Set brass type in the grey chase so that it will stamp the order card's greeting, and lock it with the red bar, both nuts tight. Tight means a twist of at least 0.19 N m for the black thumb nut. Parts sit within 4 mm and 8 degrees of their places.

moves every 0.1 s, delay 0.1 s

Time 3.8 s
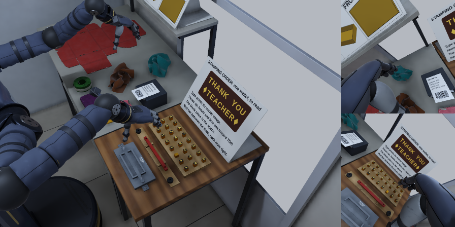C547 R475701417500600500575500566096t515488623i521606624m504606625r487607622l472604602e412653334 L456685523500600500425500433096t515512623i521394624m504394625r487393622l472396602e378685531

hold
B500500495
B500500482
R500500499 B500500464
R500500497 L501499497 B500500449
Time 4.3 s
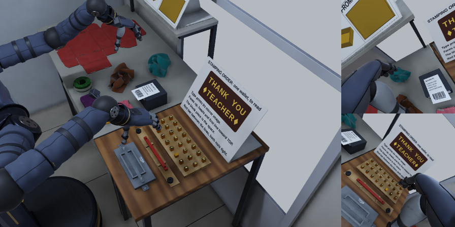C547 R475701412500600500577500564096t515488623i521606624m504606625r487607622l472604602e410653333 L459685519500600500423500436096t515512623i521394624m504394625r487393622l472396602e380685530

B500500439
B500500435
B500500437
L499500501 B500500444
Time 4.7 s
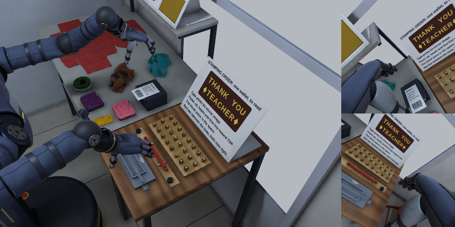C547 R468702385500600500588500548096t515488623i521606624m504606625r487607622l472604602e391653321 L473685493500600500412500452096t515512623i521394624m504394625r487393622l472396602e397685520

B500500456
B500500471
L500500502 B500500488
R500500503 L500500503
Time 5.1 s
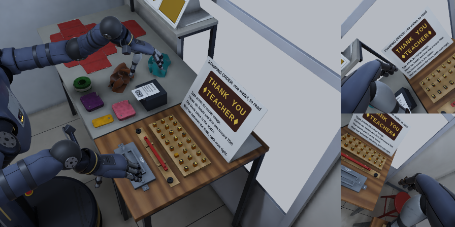C547 R462702369500600500593500538096t515488623i521606624m504606625r487607622l472604602e375653314 L479685476500600500407500462096t515512623i521394624m504394625r487393622l472396602e408685510

hold
hold
hold
hold
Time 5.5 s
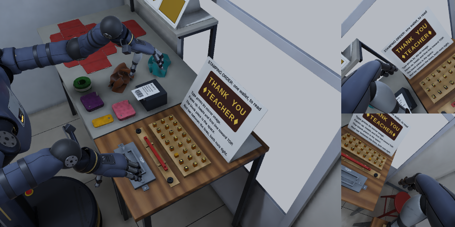C547 R462702371500600500593500538096t515488623i521606624m504606625r487607622l472604602e375653314 L479685477500600500407500462096t515512623i521394624m504394625r487393622l472396602e408685510

Lm500501500
Li498500500m500515500r500508501l500501501
Li496500500m500547485r500538496l502520507
Li495500500m501556465r502563471l505552499
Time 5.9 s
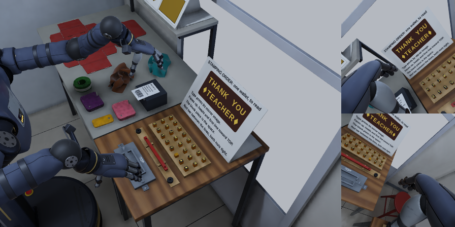C547 R462702371500600500593500538096t515488623i521606624m504606625r487607622l472604602e375653314 L479685477500600500407500462096t515512623i520394624m504402625r487398622l472397603e408685510

Lm502544453r502555450l507563472
Li498500500m502519463r502529451l505543452
Lr501506471
Ll500500481
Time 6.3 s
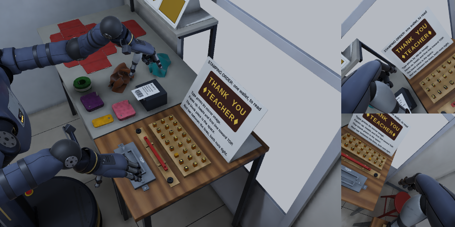C547 R462702370500600500593500538096t515488623i521606624m504606625r487607622l472604602e375653314 L479685477500600500407500462071t515512623i516396624m506456578r489460572l479462571e408685510

Lm500500498r501499497
Rm500499500 Ll501500498
Ri498500500m500485500r500492501l500499501 Lr500500499
Ri496500500m500453485r500462496l502480507
Ri495500500m501444465r502437471l505448499 Ll500500499
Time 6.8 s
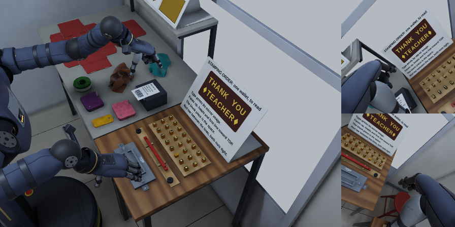C547 R462702370500600500593500538096t515488623i521606624m504603625r487605622l472604602e375653314 L479685477500600500407500462072t515512623i516395624m506456574r490459567l479461560e408685510

Ri496500500m502456453r502445450l507437472
Rm502481463r502471451l505457452
Rr501494471
Rl500500481
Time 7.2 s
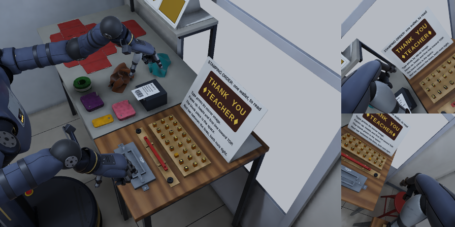C547 R462702370500600500593500538072t515488623i516605624m506545581r490540577l479539580e375653314 L479685477500600500407500462072t515512623i516395624m506456574r490460566l479461560e408685510

Rm500500498r501501497
Rl501500498 L495501505t500492501i499508501e497501510
Rr500501499 L487503513498499499500t500488501i499511501e494501524
L478505523497498498500t500488501i500512501e487504540
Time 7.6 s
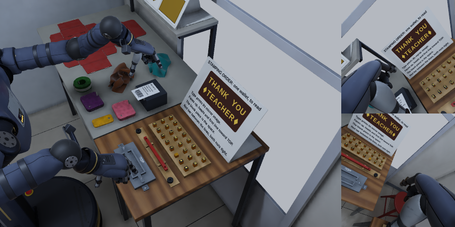C547 R462702370500600500593500538072t515488623i515605624m506544575r490540567l478539561e375653314 L479685477500600500407500462072t515512623i516395624m506456574r490460566l479461560e408685512

Rl500500499 L469506531497498499500t500487500i500513500e480502550
L464509534496498499500t500487500i500513500e474501554
L462513534496498499500t500487500i500513500e467501556
L463520530496498499500t500487500i500513500e463501552
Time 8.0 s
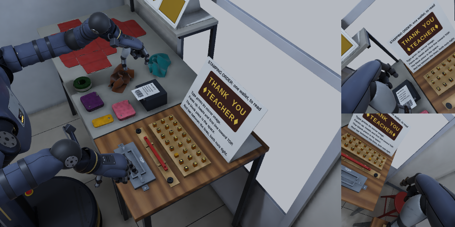C547 R462702371500600500593500538072t515488623i515605624m506544574r490541566l479539560e375654314 L467688489503600495409501459044t515494624i515414625m506456574r490460566l479461560e400687532

L464528525495498499500t500489500i500512500e459500548
L466535519495497499500t500491500i500512500e458504543
L469540512495497499500t500492500i500507500e465512532
L474545505495498499500t500491500i500505500
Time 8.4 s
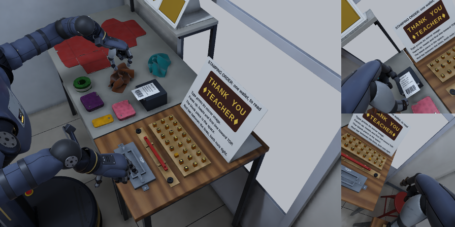C547 R462702371500600500593500538072t515488623i515605624m506544574r490541566l479539560e375653314 L453698500506599490410501456025t515481624i515427625m506456574r490460566l479461560e383687554

L478547500496498499500t500499499i500504499
L481545498496498498500t501488497i502515496m500500498r500499498l500500498
L483542497496498498500t500499500i500502500m500500501r500499500l501500500
L486534498497498499500t501487497i501510497m500500499r500500499l500500499
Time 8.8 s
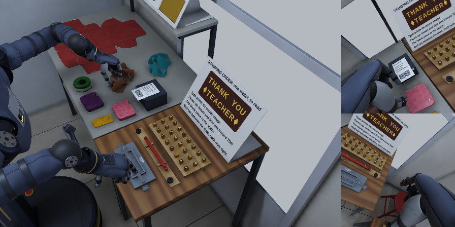C547 R462702370500600500593500538072t515488623i515605624m506544574r490541566l479539560e375653314 L441720501510598483412501453012t515474624i516436624m506456574r490460566l479461559e371700562

L490525498497498499500t499503501i498493502m500500501r500500501l500500501
L494515499t500496499i500504499m500500499
L498506499t499506502i499493502m500500501r500500501
hold
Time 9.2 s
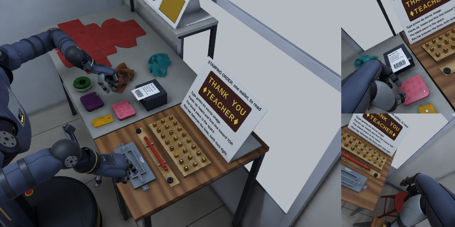C547 R462702371500600500593500538072t515488623i515605624m506544574r490541566l479539560e375653314 L436732500512597479413500450006t515468623i516439624m506456574r490460566l478461559e366707563

hold
hold
hold
R501501500
R504503500501500500500e505506497
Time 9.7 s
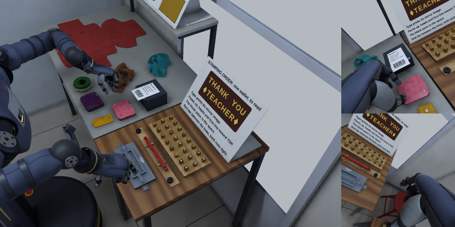C547 R462702371500600500593500538072t515488623i515605624m506544574r490541566l479539560e375653314 L436732500512597479413500450011t515472624i515435625m506456574r490460566l478461559e366707563

R507506500e509512495
R509508500502500500500e512515495
R512511501e516519494
R514514503502500501500e520522494
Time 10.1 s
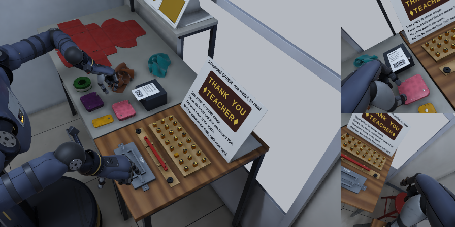C547 R465704371500600502593499538072t515488623i515605624m506544574r490541566l479539560e378658312 L436732500512597479413500450011t515472624i515435625m506456574r490460566l478461559e366707563

R516516505503500501500e523527495
R519519506e526531496 Le499497501
R521522510502499501500e529533498
R522524514503499501500e532535502
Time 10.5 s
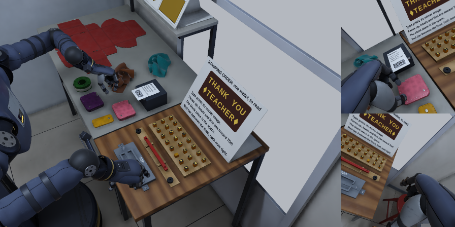C547 R472711373499600505593499538072t515488623i515605624m506544574r490541566l479539560e388670310 L436732500512597479413500450011t515472624i515435625m506456574r490460566l478461559e366707563

R522526518502500501500e534539505
R523527523501499501500
R523528528501499501500
R522528533501499501500
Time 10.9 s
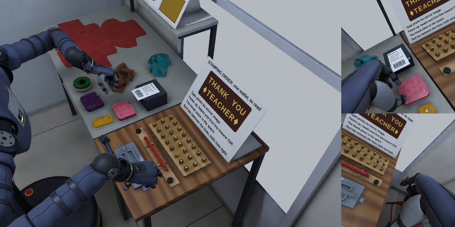C547 R482722380497600509592500539072t515488623i515605624m506544574r490541566l479539560e403686312 L436732500512597479413500450011t515472624i515435625m506456574r490460566l478461559e366706563

R521527538e536537524
R519526543500498500500e535533528
R516524547499498499500
R513522550499498499500
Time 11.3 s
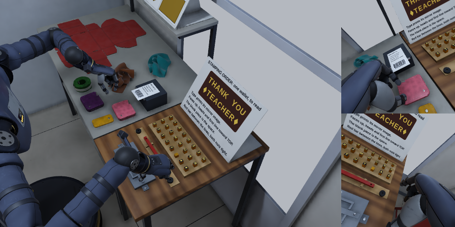C547 R491735397495599510591501541072t515488623i515605624m506544574r490541566l479539560e420703322 L436732500512597479413500450011t515472624i515435625m506456574r490460566l478461559e366706563

R510519552499498499500
R507516553498498498500
R504512553498498498500
R502509551498498498500
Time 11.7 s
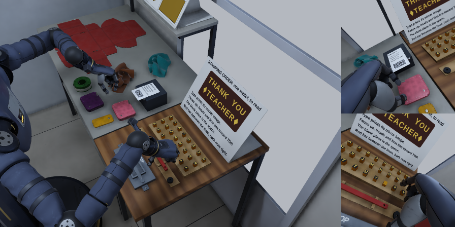C547 R496743420496600507590501544072t515488623i515605624m506544574r490541566l479539560e433715340 L436732500512597479413500450011t515472624i515435625m506456574r490460566l478461559e366706563

R500506548498497497500
R497504545498497496500
R496502541e510511535
R495501536499499497500e507510531
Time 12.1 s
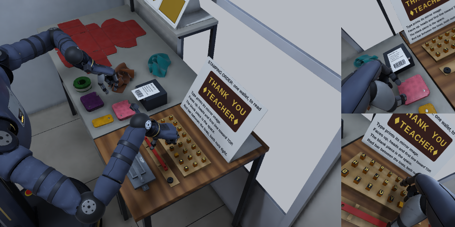C547 R497746441499600504588499548072t515488623i515605624m506544574r490541566l479539560e442720357 L436732500512597479413500450011t515472624i515435625m506456574r490460566l478461559e366706563

R496500530499499497500
R496499524499499497500
R496499517
R497499510500499499500
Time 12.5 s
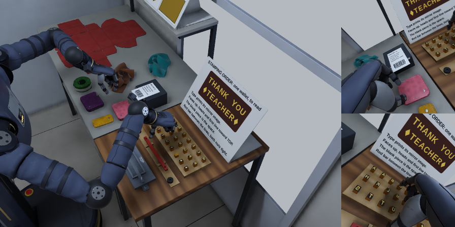C547 R495747455503600502587496549072t515488623i515605624m506544574r490541566l479539560e444723369 L436732500512597479413500450011t515472624i515435625m506456574r490460566l478461559e366706563

R499499504
hold
R500500500
hold
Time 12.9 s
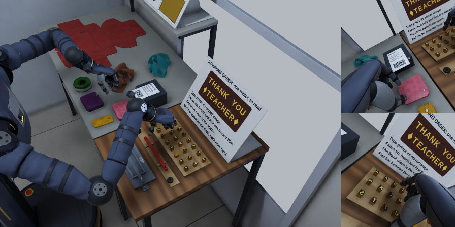C547 R495746457504600502587496550072t515488623i515605624m506544574r490541566l479539560e445723372 L436732500512597479413500450011t515472624i515435625m506456574r490460566l478461559e366706563

Rt500501500i500497501
R500505500t500509502i500486502
R500513500t500511501i500484501
R500518499t500515501i500486500
R499518500t500512500i500490500
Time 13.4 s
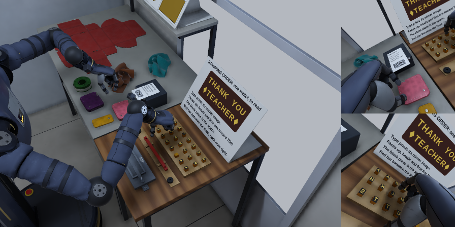C547 R495750457504600502587496550055t515497625i515591626m506544574r490541566l479539560e444724371 L436732500512597479413500450011t515472624i515435625m506456574r490460566l478461559e366706563

R499513500t500511500i500487500
Rt500512500i500487500
R500501500t500512500i500488500
Rt500510500i500488500
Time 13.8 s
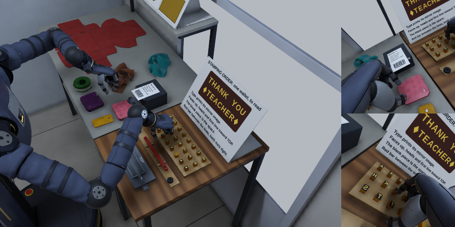C547 R494755457504600502587496550034t515511625i515576625m506544574r490541566l479539560e443727371 L436732500512597479413500450011t515472624i515435625m506456574r490460566l478461559e366706563

Rt500509500i500490500
Rt500509500i500495500
Rt500510500i500497500
Rt500505499i500492498r500500499
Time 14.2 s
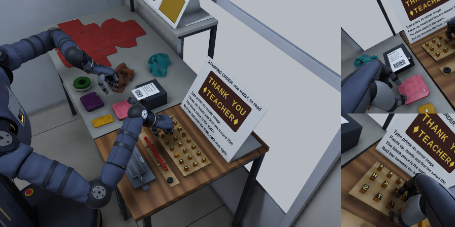C547 R494755457504600502587496550017t515523625i516566626m506544574r490541566l479539560e443727371 L436732500512597479413500450011t515472624i515435625m506456574r490460566l478461559e366706563

Rt500502500i500498500r500499500
Rt500505499i500495499
R500502500t501516496i502488496m500500497r500500498l500501498
R500507499t500502500i500499500m500499500r500501500l501500500
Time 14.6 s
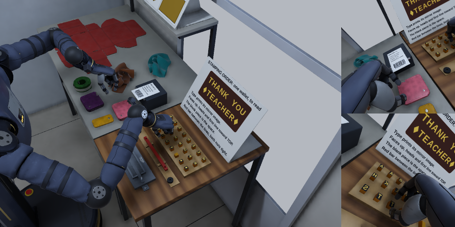C547 R494755457504600502587495550009t515529624i516562625m506544574r490540566l479539559e443727371 L436732500512597479413500450011t515472624i515435625m506456574r490460566l478461559e366706563

R500510499i499506501m500500501
R500509499i498510503r500500501l500500501
R500506499t500496501
R500503500
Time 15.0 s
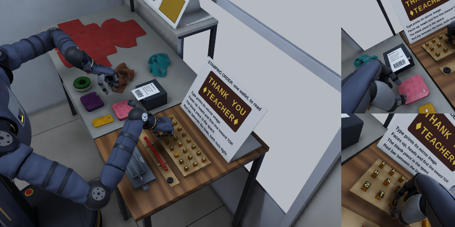C547 R494759457504600502587496550009t515530624i515564625m506544574r490541566l479539559e442728370 L436732500512597479413500450011t515472624i515435625m506456574r490460566l478461559e366706563

hold
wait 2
Rt500506500i501494500
hold
Ri501494500
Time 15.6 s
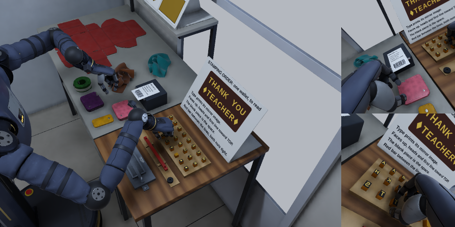C547 R494759457504600502587496550010t515529624i515564626m506544575r490540566l478539559e442728370 L436732500512597479413500450011t515472624i515435625m506456574r490460566l478461559e366706563

Rt499500500i500496500
Rt500505498i500494498m500500499
Rt500510497i501490496m500500497r500500497l501500498
Rt501514495i502488495
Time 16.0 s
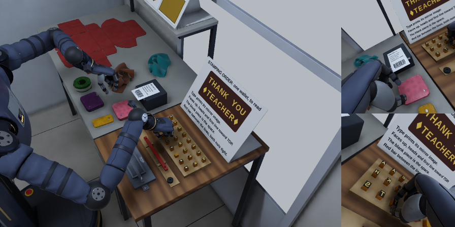C547 R494759457504600502587496550005t515532625i516559626m506544574r490540566l478539559e442728370 L436732500512597479413500450011t515472624i515435625m506456574r490460566l478461559e366706563

Rm500500497r500500497l501500497
R500496500t502514496m500500497r500500497
R500488499t502513496m500500497r500500497l500500498
R497480495m500500497r500500497l500500498
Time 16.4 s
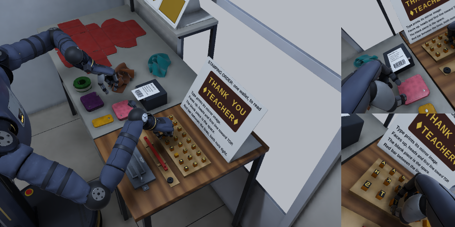C547 R494758457504600502587496550003t515533624i516558625m506544571r490540562l479540556e442728370 L436732500512597479413500450011t515472624i515435625m506456574r490460566l478461559e366706563

R492476485
R486479473m500500497r500501497l500501498
R481488462
R478497456m500500497r500501497l500501498
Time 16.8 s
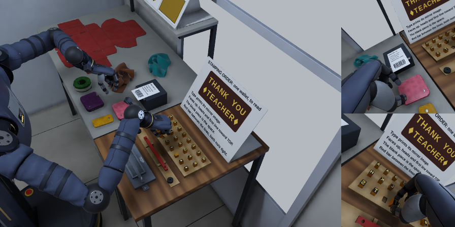C547 R491749451504600502587495550003t515533624i516558625m506544568r490540559l479540554e442725364 L436732500512597479413500450011t515472624i515435625m506456574r490460566l478461559e366706563

R477500455
R477500455m500500497r499501498l500501498
R476500455
R478503457
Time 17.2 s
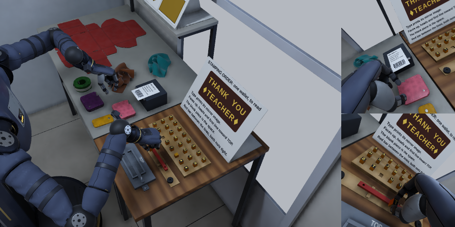C547 R482748434504600503587495550003t515533624i516558625m506544565r490541557l478541552e433722344 L436732500512597479413500450011t515472624i515435625m506456574r490460566l478461559e366706563

R482508462e473476461
R488512473
R495515486
R500514495
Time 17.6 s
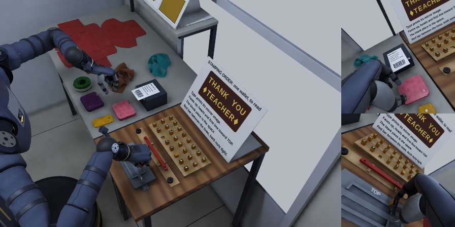C547 R473751415504600502587495550003t515533624i516558625m506544563r490542556l478542551e421713327 L436732500512597479413500450011t515472624i515435625m506456574r490460566l478461559e366706563

hold
hold
hold
R500500500
